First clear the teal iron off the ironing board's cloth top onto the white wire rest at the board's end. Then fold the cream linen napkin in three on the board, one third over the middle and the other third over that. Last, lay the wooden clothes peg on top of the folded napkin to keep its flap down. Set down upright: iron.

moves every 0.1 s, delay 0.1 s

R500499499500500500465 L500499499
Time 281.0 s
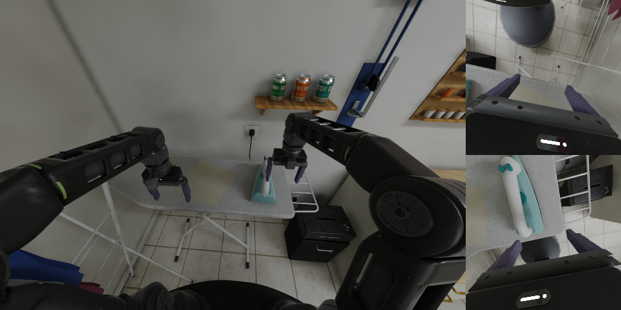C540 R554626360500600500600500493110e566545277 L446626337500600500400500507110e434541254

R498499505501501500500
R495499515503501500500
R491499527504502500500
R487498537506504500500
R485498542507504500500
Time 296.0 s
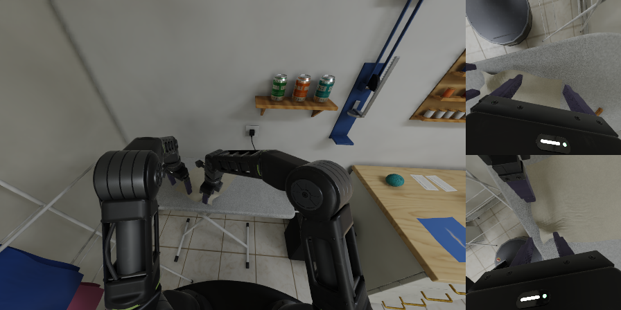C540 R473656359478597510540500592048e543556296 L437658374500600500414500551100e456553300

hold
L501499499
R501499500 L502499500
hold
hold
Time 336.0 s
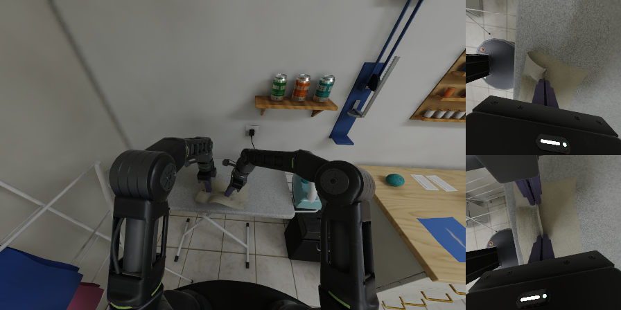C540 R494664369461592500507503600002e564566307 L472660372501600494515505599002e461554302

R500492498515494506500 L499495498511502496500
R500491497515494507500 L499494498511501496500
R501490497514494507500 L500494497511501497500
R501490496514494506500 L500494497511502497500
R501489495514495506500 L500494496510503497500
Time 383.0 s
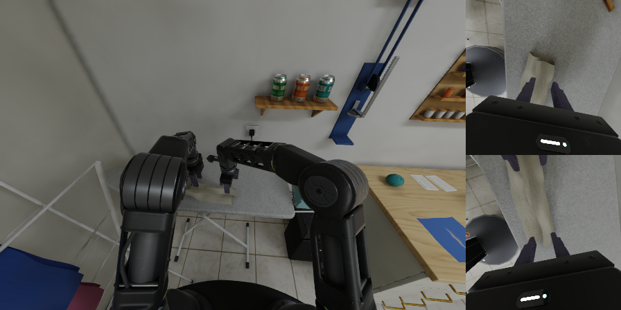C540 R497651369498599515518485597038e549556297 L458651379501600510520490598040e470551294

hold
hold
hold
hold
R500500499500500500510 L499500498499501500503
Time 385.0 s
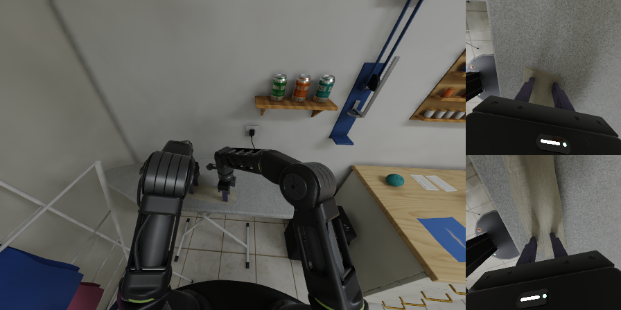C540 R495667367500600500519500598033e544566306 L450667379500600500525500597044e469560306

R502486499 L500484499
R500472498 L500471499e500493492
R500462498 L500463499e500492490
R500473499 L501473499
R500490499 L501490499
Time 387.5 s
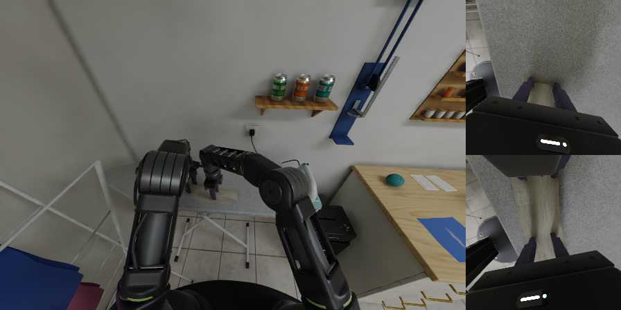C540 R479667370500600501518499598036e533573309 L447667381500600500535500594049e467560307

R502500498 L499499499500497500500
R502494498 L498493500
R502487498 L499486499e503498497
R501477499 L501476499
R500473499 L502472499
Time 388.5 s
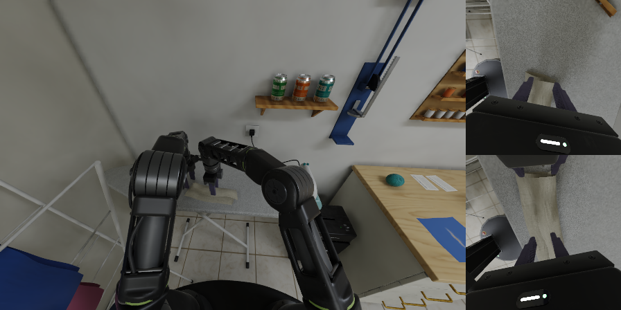C540 R480657369500600500518500598036e534570307 L447657381500600500533500595049e466557304

hold
hold
R501499499
hold
hold
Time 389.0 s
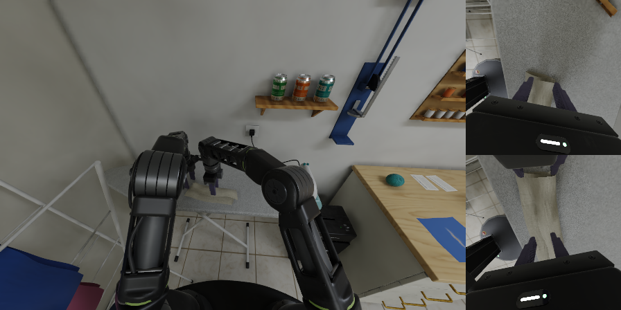C540 R480657369500600500518500598036e534570307 L447657381500600500533500594049e466557304

R510492496 L492495507
R521485493500500500524 L484491516500499500485
R531479489501501500500 L481492519501494499500
R538477486502502500500 L481495518503488498500
R543478485503503500500 L481497517504485497500
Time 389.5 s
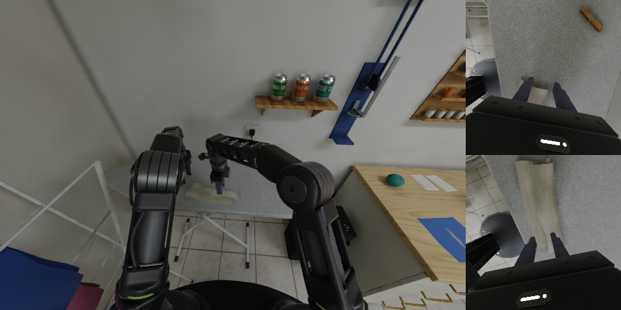C540 R490650366500600501519499598036e541563303 L440654387501600501527499596046e463561308

R545482485503503500500 L483499516504484497500
R545483485503504500500 L484500516503483497500
R545483485504504500500 L483499516503483497500e493512511
R545483485504504500500 L483500516504483497500e493512511
R546484485504504500500 L483500516504483497500
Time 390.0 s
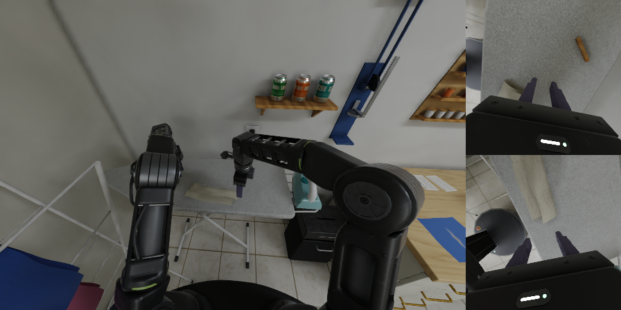C540 R514641359500600509525491596060e559549287 L430654397506600507495493600034e458567315

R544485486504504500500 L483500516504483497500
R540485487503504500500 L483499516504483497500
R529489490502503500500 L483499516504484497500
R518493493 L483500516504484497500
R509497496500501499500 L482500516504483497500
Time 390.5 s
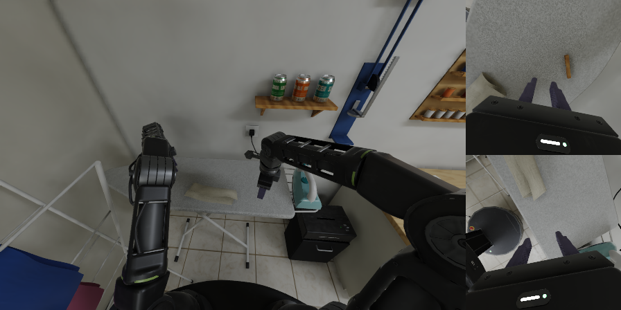C540 R534634353500599516532485594060e572544270 L420654406508598516464488592034e452573320

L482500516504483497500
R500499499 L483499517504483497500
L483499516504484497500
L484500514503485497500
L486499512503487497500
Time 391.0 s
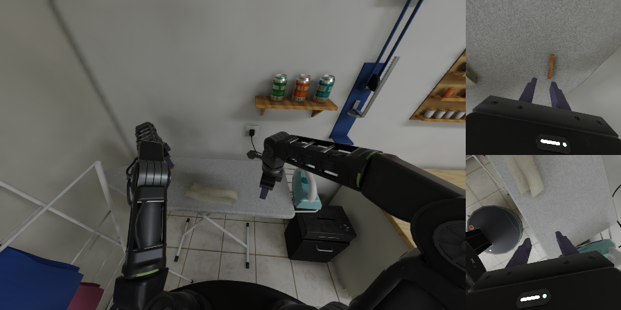C540 R536633352501599515532485593060e573543269 L410655416507597525436486575034e445581323

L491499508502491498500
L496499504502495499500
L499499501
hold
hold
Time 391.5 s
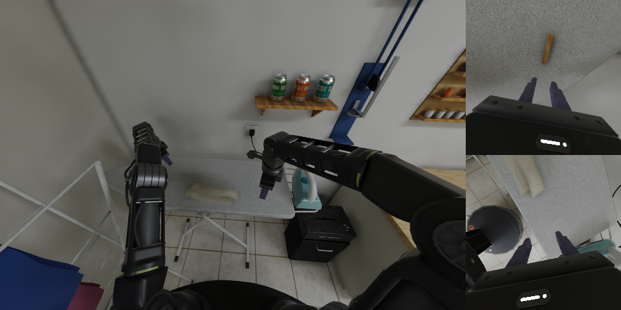C540 R536633352501599515532485594060e572543269 L407655419507596528427486566034e441585325

hold
L493503490497500503500
L485508482494499505500
L482510477492498506500
L481511476491498507500e505506503
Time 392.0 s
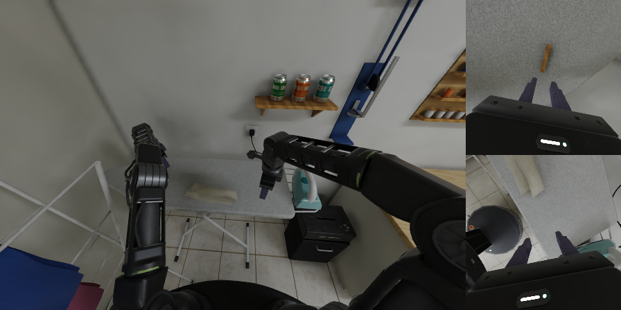C540 R536633352501599515532485594060e572543269 L402657414502597522427486567034e442585325

L484512480493499506500e505507504
L489514485495499504500
L493515491497499503500
L497514496
L500508498
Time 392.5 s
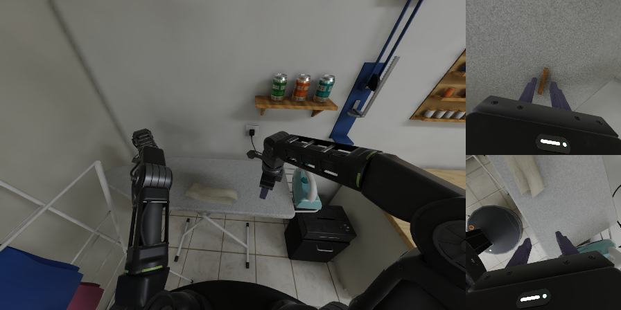C540 R536633352501599515532485594060e573543269 L396665407493599512426487566034e444587326

hold
hold
L500499499500500500466
L500499499
hold
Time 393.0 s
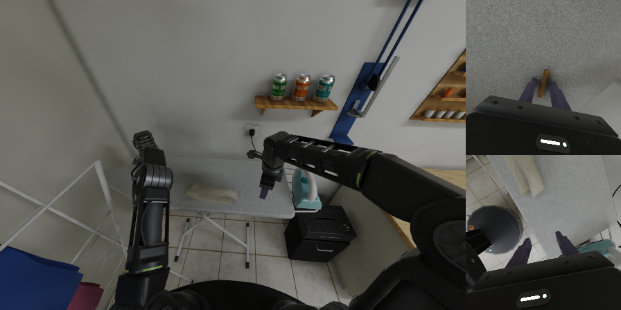C540 R536633352501599515532485594060e572543269 L396667406493599512426487566034e444587326

hold
hold
hold
hold
hold
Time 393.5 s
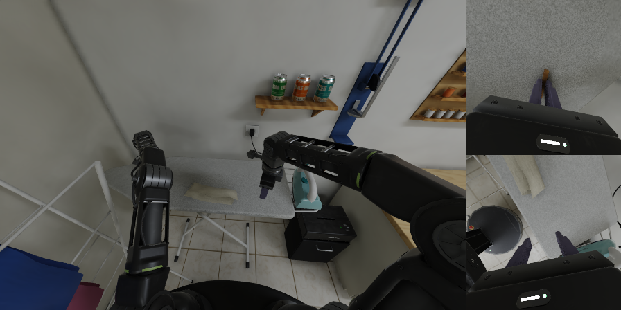C540 R536633352501599515532485594060e572543269 L396667406493599512426487566009e444588326

L501497499
L503487498
L504477497
L505473495
L505476496
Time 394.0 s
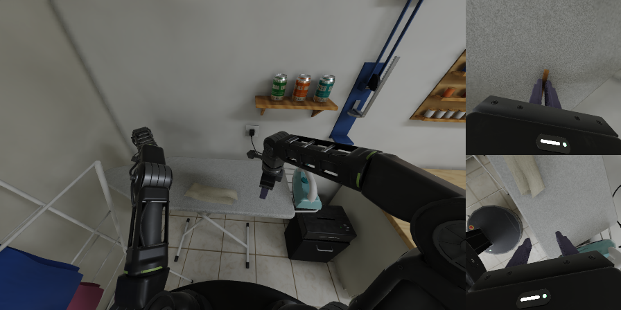C540 R536633352501599515532485594060e572543269 L397660406493599512426487566009e444585325

L503485498
hold
hold
hold
L509499495500503500500
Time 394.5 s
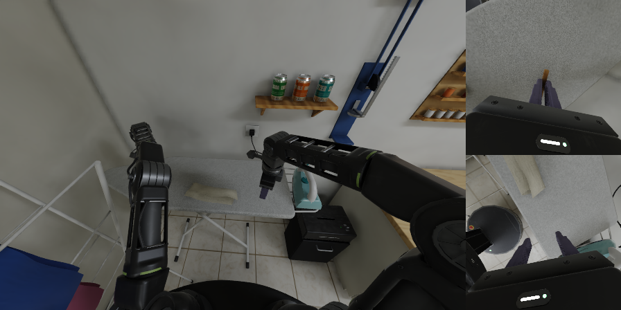C540 R536633352501599515532485594060e572543269 L398655405493599512426487566009e445582324

L519499491499507500500
L531498487498511500500e523482493
L541499484498515499500e527479489
L546498481498517499500e527477485
L547499480497517499500e524479484
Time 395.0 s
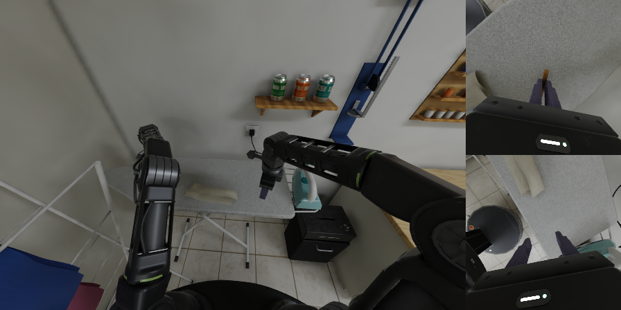C540 R536633352501599515532485594060e572543269 L413656400497599511441489580009e454574320

L547499480497517499500e521481484
L547499480497518499500e519483484
L547499480497518499500e518485484
L547499480497517499500
L547499481497517499500
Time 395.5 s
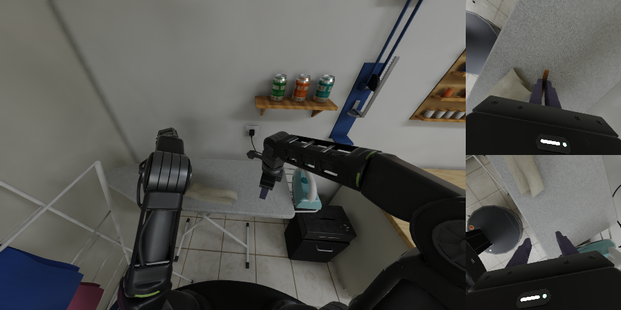C540 R536633352501599515532485594060e572543269 L438656389501600507470494595009e466563310

L546499481497517499500
L546499480498517499500e514491485
L546499480498517499500e515493486
L546500481497517499500e513495488
L543502482497516499500e511497491
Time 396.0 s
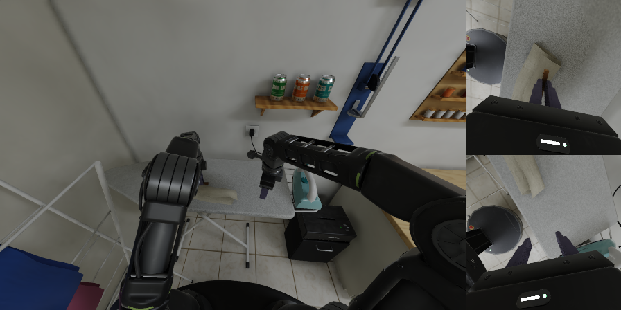C540 R536633353501599515532485594060e572543269 L464656379504600502503498600009e474556301

L532510486498511499500
L521517490500505500500
L511517494500502500500
L505513497
L502511498
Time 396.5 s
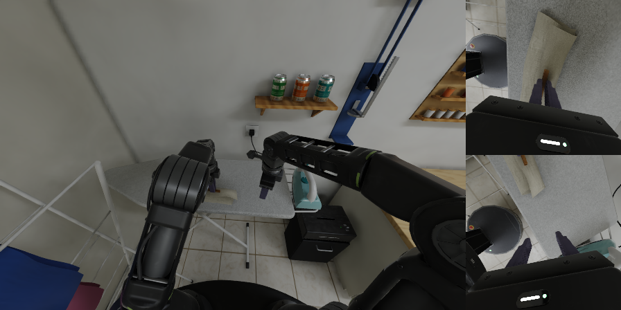C540 R535633353500599515532485594060e572543269 L477662374504600499517501599009e479556299

L500508499
L499504499
hold
hold
hold
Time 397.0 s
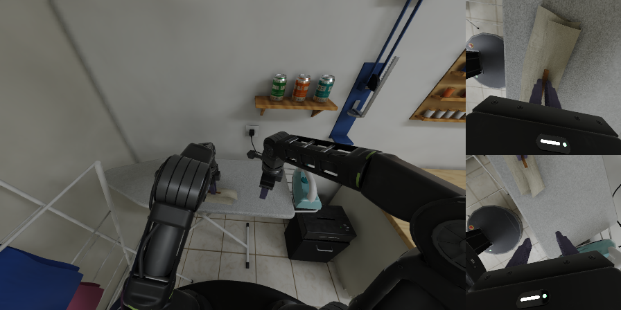C540 R536633353500599515532485594060e572543269 L478666374504600499517501599009e479557300

hold
hold
hold
L499500499
hold
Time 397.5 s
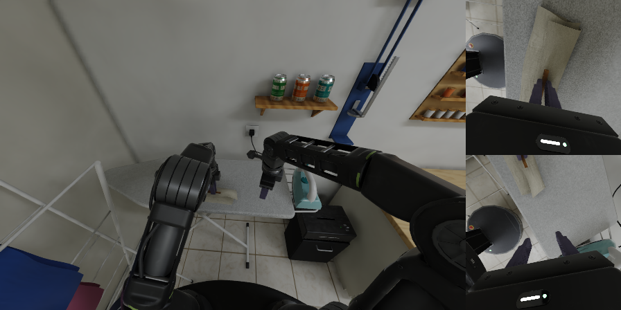C540 R536633353500599515532485594060e572543269 L478666374504600499517501599009e479557300

L499499499
hold
hold
hold
hold
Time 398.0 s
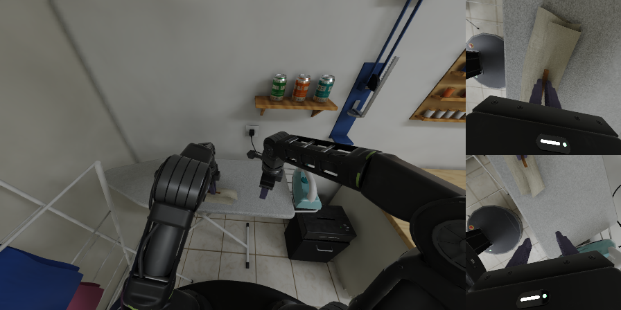C540 R535633353500599515532485594060e572543269 L477666374504600499517501599009e479557300

L500500499500500500514
hold
hold
hold
hold
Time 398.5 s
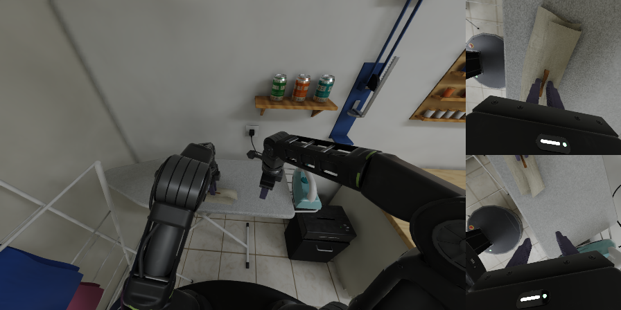C540 R536633353500599515532485594060e572543269 L477666374504600499517501599021e479557300

hold
L500497500
L499488500
L499478499500500499537
L497472498e497492490
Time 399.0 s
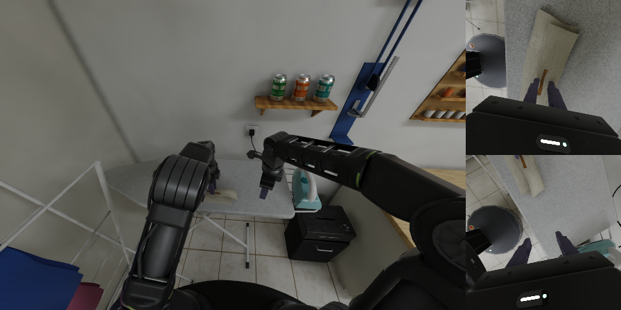C540 R535633353500599515532485594060e572543269 L477662374504600499517501599023e478557299

L491470498501501500500
L479470497502504500500
L466471495503506499500
L458472493503507499500
L454473493503508499500e472487486
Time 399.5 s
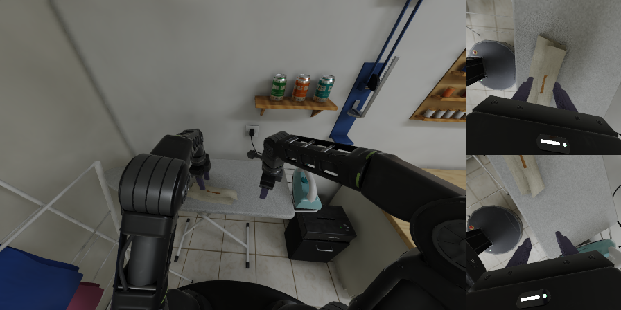C540 R536633353500599515532485594060e572543269 L466647372506600502523497597055e471550293

L455474494503508499500
L458475494503508500500
L468480495503506500500
L479487496502504500500
L490494498
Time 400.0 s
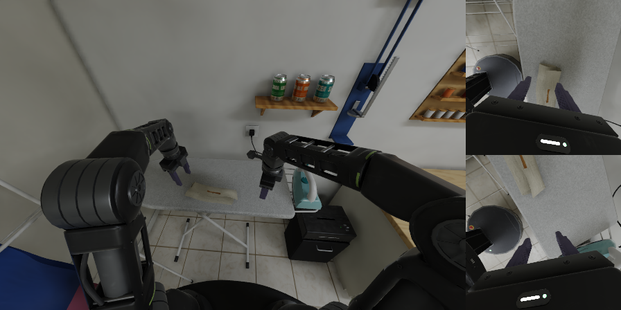C540 R536633353500599515532485594060e572543269 L445634370508599507536490593060e456544285

hold
hold
L501499499
hold
hold
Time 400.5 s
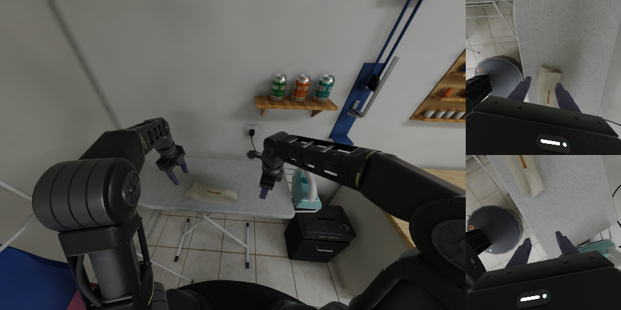C540 R536633353501599515532485594060e572543269 L443633370508599507537490592060e454544284

hold
L501499499
hold
hold
hold
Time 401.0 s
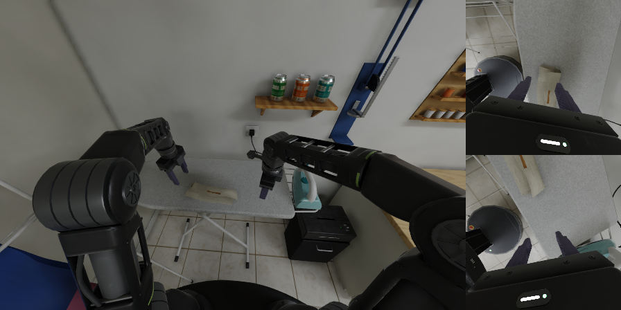C540 R536633353501599515532485594060e572543269 L444633370508599507537490592060e454544284

R491505503500499502460 L510507500499498501462
R480512509499497505500 L521516501498496501500e519505509
R469519515498496507500 L532524504498495502500e527508513
R461524518498495508500 L539529505497494503500e532510515
R457525519498494509500 L542532504497493503500e534513517
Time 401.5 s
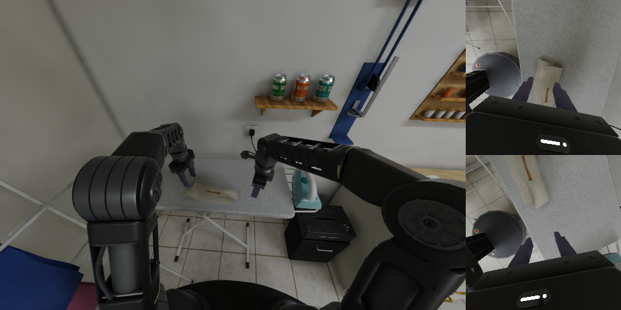C540 R525639358492599513529490595049e569545276 L454641371505600504531494595045e461546288

R456525519498494510500 L541532504497493503500
R456526519498494510500 L536531503498494503500
R458526519499495510500 L527529502498496502500
R464525515499496508500 L516525500
R473524510499497505500 L506522499500499500500
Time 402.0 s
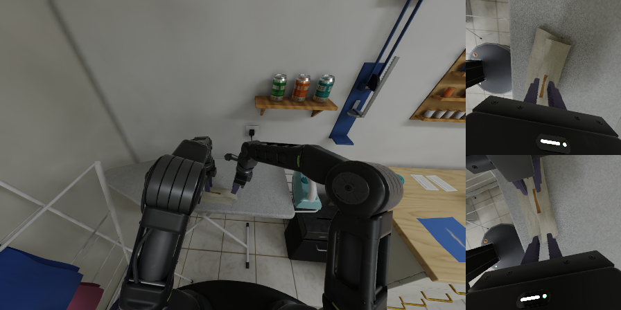C540 R502654368475597506520499598020e561555296 L473659373499600499522501598022e477554296

R482522504500499503500 L502517499
R490519501 L500511499
R496515499 L500505499e503503502
R498511499 Le503502500
hold
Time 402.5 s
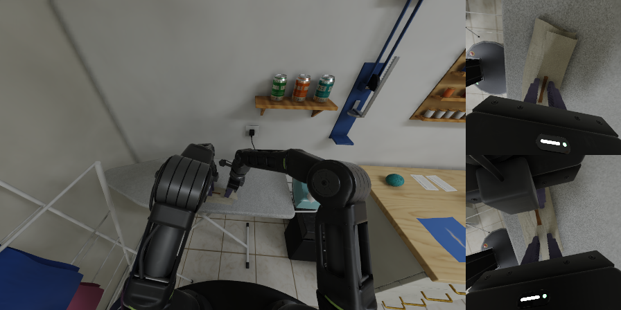C540 R495665370471596505518501598020e558562304 L474666373499600499521501598022e480557299

R500501499
hold
hold
L500500499
L500501500500500500478
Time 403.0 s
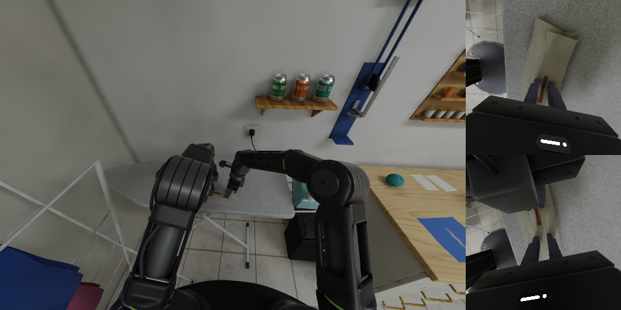C540 R495666370471596505518500598020e557562304 L474666373500600499521501598022e480557299

hold
hold
hold
L500500499
hold
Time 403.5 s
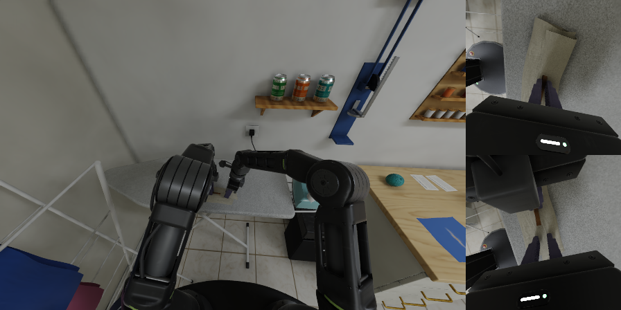C540 R495666370471596505518500598020e557562304 L474666374500600499521501598010e480558300

hold
hold
hold
L500499498
L500497497
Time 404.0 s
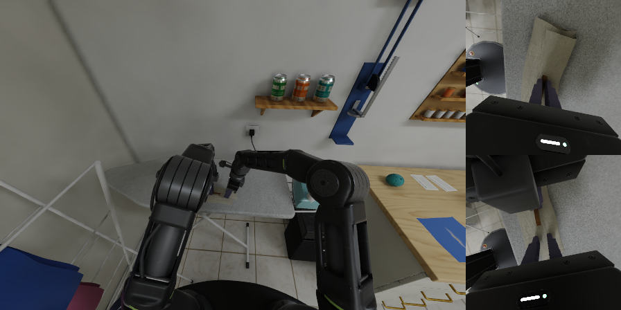C540 R495666370471596505518500598020e557562304 L474666374500600499521501598009e480558300

L499496495
L499496494
L499496493
L498496493
hold
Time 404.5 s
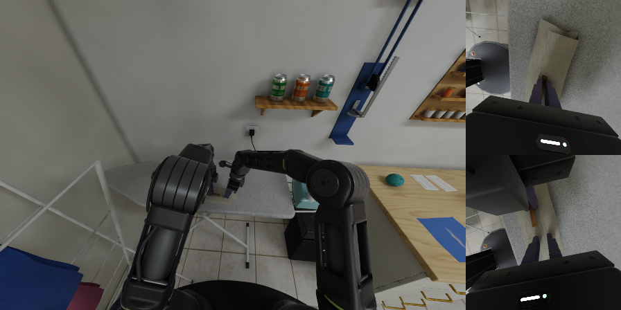C540 R495666370471596505518500598020e557562304 L473665371500600499521501598009e479556298

hold
R500500500 L500499499
hold
hold
hold
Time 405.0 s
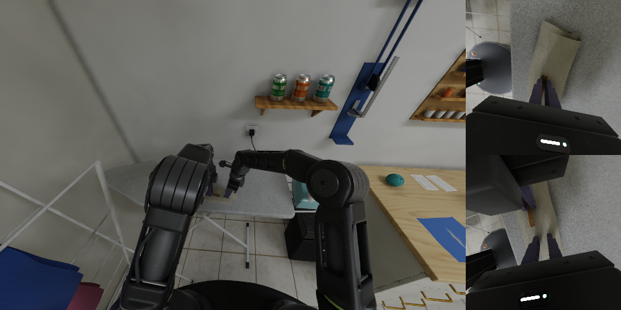C540 R495666370471596505518500598020e557563304 L473664370500600499521501598009e479555297

L499497496502500498500
L498495492504500497500
L498494492505500496500
R500499499 L499493494506501496500
R501496499 L500492497507500496500
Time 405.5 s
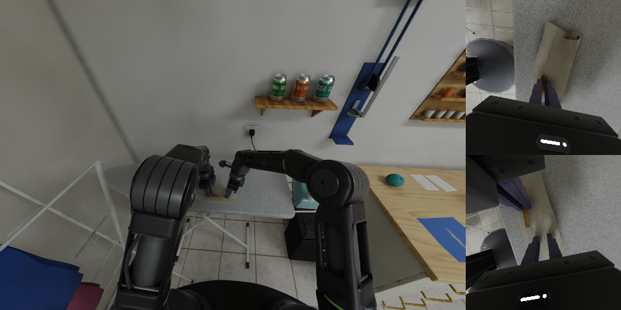C540 R495666370471596505518500598020e557563304 L473663368504600506521494598009e475551293

R502491499501500500515 L500492501508500496500
R505484498501500501500 L501494505508500497500
R507477497500500502540 L501497506508500498500
R508475497500500503500 L501500506507500499500e498498497
R507478498501499503500 L501502504505500499500
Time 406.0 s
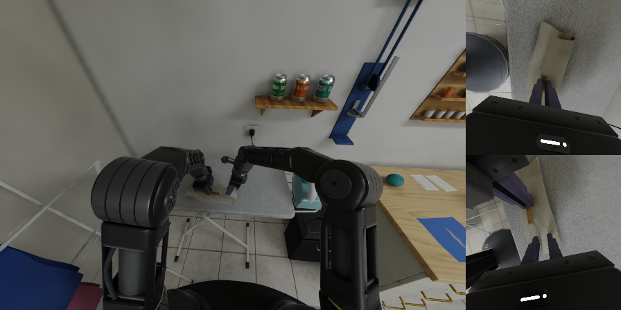C540 R497658370469595506519500598025e560560301 L473660370510598520520479596009e468546286

R504487498 L501501502
hold
R500499499
hold
hold
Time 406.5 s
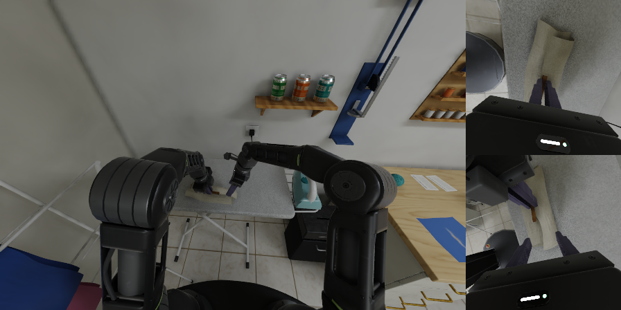C540 R498653369467594506518500598060e563558298 L473661371511597523520476595009e468546286

hold
hold
hold
R499500499
hold
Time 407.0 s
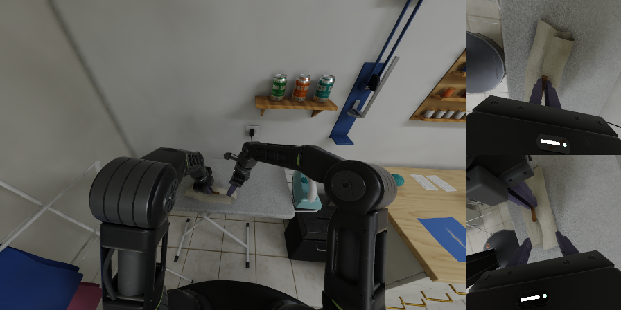C540 R498653369467594506518500598060e563558298 L473661371511597523520476595009e468546286

hold
hold
R496512502499500499464 L499501497499500501500
R492524505499500498460 L499502494498500502500
R491525504500500497500 L499503494498499503500
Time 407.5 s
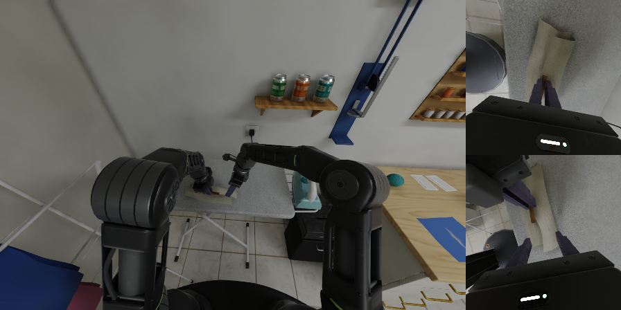C540 R497657370468595505518501598060e562559300 L473661370510597522520477595009e468546286

R492519501 L500502493497499504500
R495513499500500499500 L500501493497500504500
R498509499 L500502494498500503500
R499504499 L500502494499500502500
L500501492499500501500
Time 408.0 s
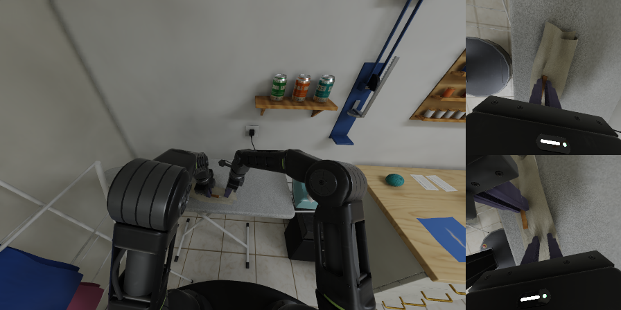C540 R494666371471595505518500598020e557563305 L473663367504598517521482596009e473547286

L500499490
L500498489
L500498490
L500498492499500500500
L500499495
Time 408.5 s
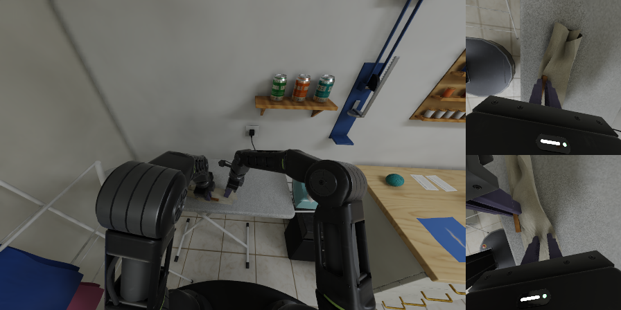C540 R494666371471595505518500598020e557563305 L473663363503599517521483596009e473546283

hold
hold
hold
hold
L500499502
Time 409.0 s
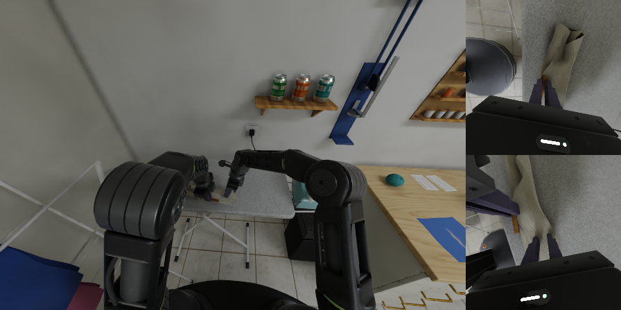C540 R494666371471595505518500598020e557563305 L473663362503599516521484596009e472545283

L500499505
L500499508
L501499510e507506510
L501500511499500500500
L501501511498500501500
